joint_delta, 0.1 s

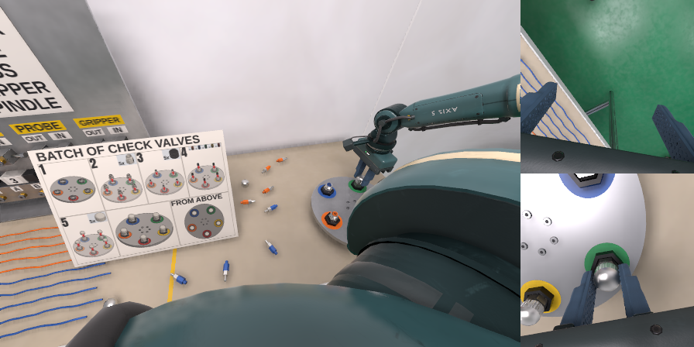R joints 19 109 -54 104 -78 54 -72, 275 -557 80, 0 0 -100, 94 -34 0, 27. L joints 102 107 -77 131 -76 110 -129, 237 424 265, 0 0 -100, -42 91 0, 110. Torso joints 450. Base. Head -34 45. Camera 96 -46 531, 59 -40 -70, -56 -83 0

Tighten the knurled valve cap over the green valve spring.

R486500507495510491689494 L500498500500500501501500 B500500500
